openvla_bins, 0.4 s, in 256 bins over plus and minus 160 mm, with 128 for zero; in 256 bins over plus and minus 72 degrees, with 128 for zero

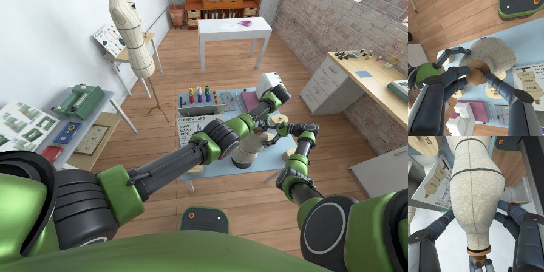R 364 6 869, -81 38 44, 11 84 -53, 72, tips 0 -47 145, 12 45 147, -12 40 147. L 309 -42 784, 28 58 77, -92 -5 38, 29, tips 0 26 145, 12 -19 146, -12 -20 146. Base. Camera 1096, 0 -53 -85

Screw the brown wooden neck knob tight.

128 128 128 128 128 128 117 128 128 128 128 128 128 128 128 128 130 127 129 128 176 205 28 128 128 128 128 128 128 128 128 128 128 128 128
